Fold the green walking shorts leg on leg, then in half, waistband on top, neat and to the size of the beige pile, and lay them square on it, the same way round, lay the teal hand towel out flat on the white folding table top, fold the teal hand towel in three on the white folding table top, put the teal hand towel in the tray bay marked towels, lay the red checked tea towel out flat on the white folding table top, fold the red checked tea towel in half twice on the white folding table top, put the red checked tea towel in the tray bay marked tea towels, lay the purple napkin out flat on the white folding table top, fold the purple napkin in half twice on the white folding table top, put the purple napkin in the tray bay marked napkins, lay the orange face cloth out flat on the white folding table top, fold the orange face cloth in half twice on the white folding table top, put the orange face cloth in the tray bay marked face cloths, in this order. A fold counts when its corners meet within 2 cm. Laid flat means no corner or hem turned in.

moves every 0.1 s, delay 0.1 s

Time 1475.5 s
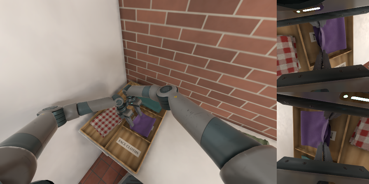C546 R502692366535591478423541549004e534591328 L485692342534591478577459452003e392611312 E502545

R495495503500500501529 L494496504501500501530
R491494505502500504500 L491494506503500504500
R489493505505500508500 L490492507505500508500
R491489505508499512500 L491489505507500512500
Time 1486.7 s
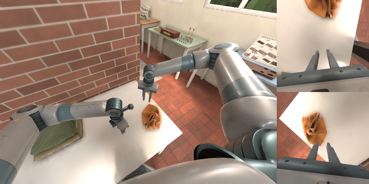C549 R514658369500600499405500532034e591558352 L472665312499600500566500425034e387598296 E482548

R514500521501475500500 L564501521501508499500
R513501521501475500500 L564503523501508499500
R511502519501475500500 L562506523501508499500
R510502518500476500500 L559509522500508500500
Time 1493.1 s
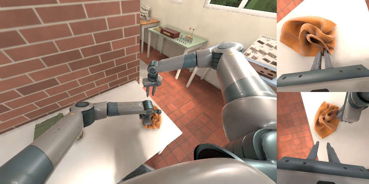C549 R521659381500600500402500480034e593557350 L510695338499600509517509402010e432606307 E482548

L499501500500500500500
L499501500500500500495
L499501500500500500495
L499502500
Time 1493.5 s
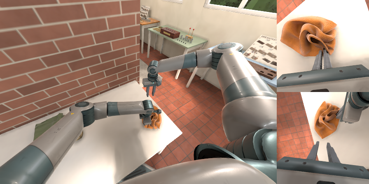C549 R521659381500600500402500480034e593557351 L510695338499600509517509402006e432606307 E482548

hold
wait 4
L499500499
L499497499
L499492498
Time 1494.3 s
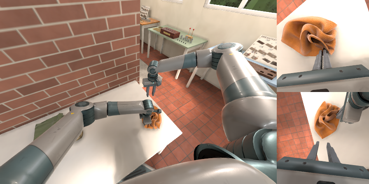C549 R521659381500600500402500480034e593557351 L510694338499600509516509402005e432606308 E482548

L499488497500500500490
L498486497
L498485498
hold
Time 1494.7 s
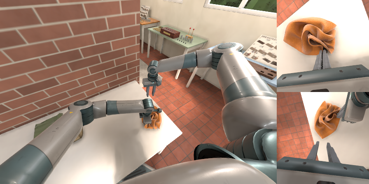C549 R521659380500600500402500480034e593557350 L510691338499600509516509402003e431605308 E482548

hold
hold
hold
hold
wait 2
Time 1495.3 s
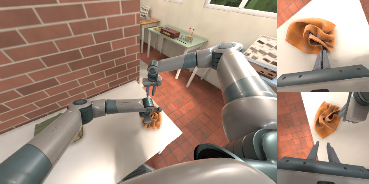C549 R521659381500600500402500480034e593557350 L510689338499600509517509402003e431603308 E482548

R501498499500504500500 L498493497499499500500
R504498500500509500500 L497486496498497500500e497492504
R507497500500516500500 L495477495497495499500e493488505
R509496501500520500500 L493471494496494499500
R509496500500523500500 L492467493495494499500
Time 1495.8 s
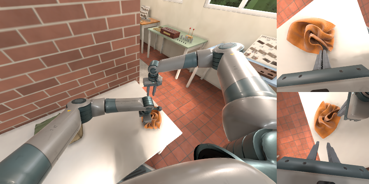C549 R523659381500600500400500490034e595557350 L509685337499600507520507402003e429601310 E482548

R509496499500524500500 L490465493495494499500
R509497497500524500500e507498497 L490463492495493499500
R510497497501525500500 L490462491496493499500
R511497495501525499500 L491460491497492500500
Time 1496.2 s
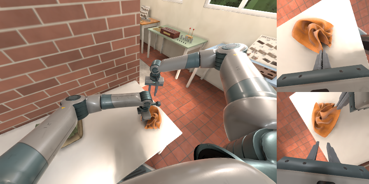C549 R526658381500600500401500513034e597557349 L506676335500600502526502403003e425597311 E482548

R513498493500525499500 L489460491498492500500
R514498491500524500500 L488459491499492500500
R516498489500524500500 L487459491500492500500
R516497487500524500500 L487459489500492500500
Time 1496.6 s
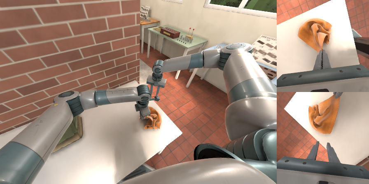C549 R530658379500600500409500542034e602556346 L503662333500600500534500406003e420591312 E482548

R517497485500525500500 L487459488500491500500
R518497484500525500500e517498490 L487458487499491500500e487479504
R520497482500525500500 L485457487499491501500
R521497481500525500500 L484456488499492501500
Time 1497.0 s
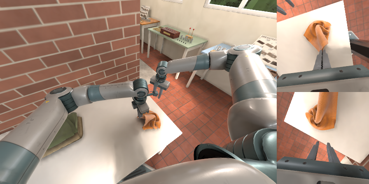C549 R535657376500600500421500562034e607556344 L500651330501600501542500409003e416587313 E482548

R522497479500524500500 L484457488500492500500
R519498481500520500500 L486462489500493500500
R515499484499516500500 L488469491500494500500
R509499489499510499500 L492480494
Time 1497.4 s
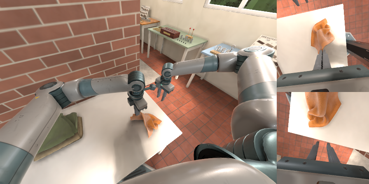C549 R542657370499600501442499581034e615556338 L495637326501600501550500414003e410579314 E482548

L496489496
hold
R500499498500501500500
hold
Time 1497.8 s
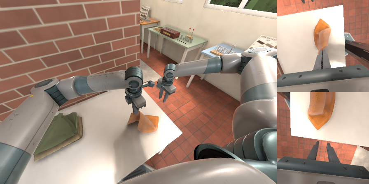C549 R544657368500600500447500585034e616556338 L493633326500600500552500415003e410578314 E482548

hold
hold
hold
hold
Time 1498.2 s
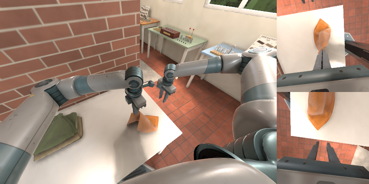C549 R544657368500600500447500585034e616556338 L493633325500600500552500415003e410578314 E482548

hold
hold
hold
hold
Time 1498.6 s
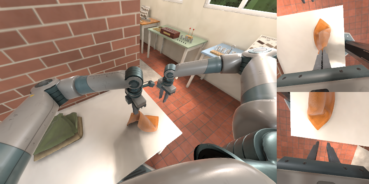C549 R544657368500600500447500585034e616556337 L493633326500600500552500415003e410578314 E482548

hold
hold
hold
hold
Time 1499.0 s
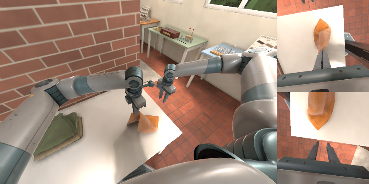C549 R544657368500600500447500585034e616556337 L493633326500600500552500415003e410578314 E482548

hold
hold
hold
L498490499e498484503
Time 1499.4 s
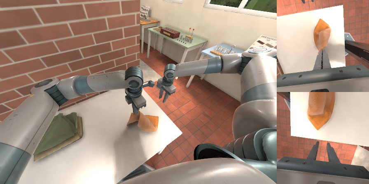C549 R544657368500600500447500585034e616556337 L493633326500600500552500415003e410578314 E482548

L497479499e496470505
L495468499e494463505
L492461498
L488458498e489464501
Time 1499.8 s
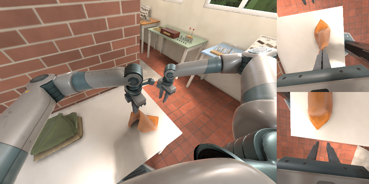C549 R544657368500600500447500585034e616556337 L493628326500600501552500415003e409571315 E482548

L485457498e487455500
Re498500501 L483457497e484455499
L482459496
L481461495
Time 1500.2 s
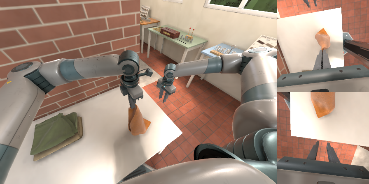C549 R544657368500600500447500585034e616556337 L489615326500600501552500415003e405557316 E482548

L479464494
L476465493
L473465492e476470488
L469467489e471463484
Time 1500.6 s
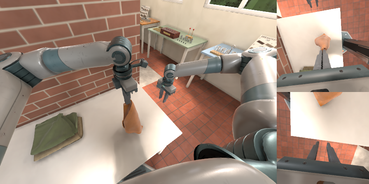C549 R544657368500600500447500585034e616556338 L482603324500600500552500415003e397547313 E482548

L467469487e469465481
L470474487
L476479489
L484486492
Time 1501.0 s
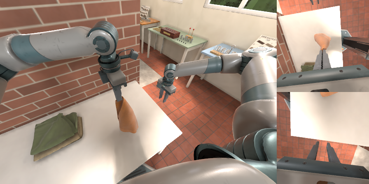C549 R544656368500600500447500585034e617556338 L473593321500600501552500415003e389537307 E482548

hold
hold
hold
hold
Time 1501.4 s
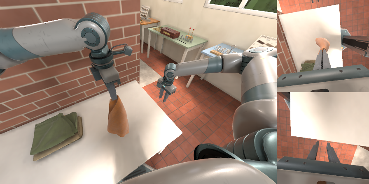C549 R544656368500600500447500585034e617556337 L470591320500600500552500415003e387536306 E482548

hold
hold
hold
hold
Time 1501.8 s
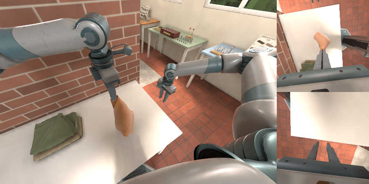C549 R544656368500600500447500585034e617556337 L470591320500600500552500415003e387536306 E482548

hold
hold
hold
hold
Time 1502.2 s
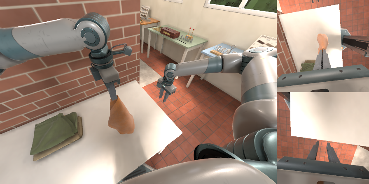C549 R544656368500600500447500585034e617556337 L470591320500600500552500415003e387536306 E482548

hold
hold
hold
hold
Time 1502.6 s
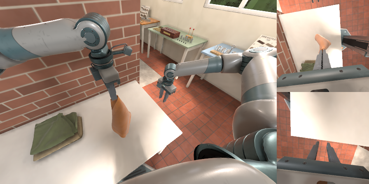C549 R544656368500600500447500585034e617556337 L470591320500600500552500415003e387536306 E482548

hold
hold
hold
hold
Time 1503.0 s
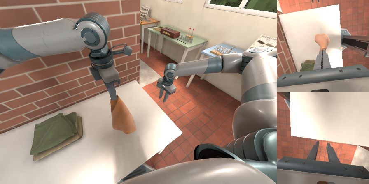C549 R544656368500600500447500585034e617556337 L470591320500600500552500415003e387536306 E482548

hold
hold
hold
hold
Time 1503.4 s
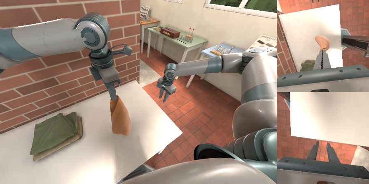C549 R544656368500600500447500585034e617556337 L470591320500600500552500415003e387536306 E482548

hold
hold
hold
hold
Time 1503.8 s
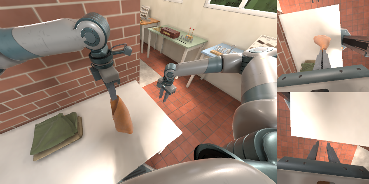C549 R544656368500600500447500585034e617556337 L470591320500600500552500415003e387536306 E482548

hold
B499504501
B496511503
B493519505
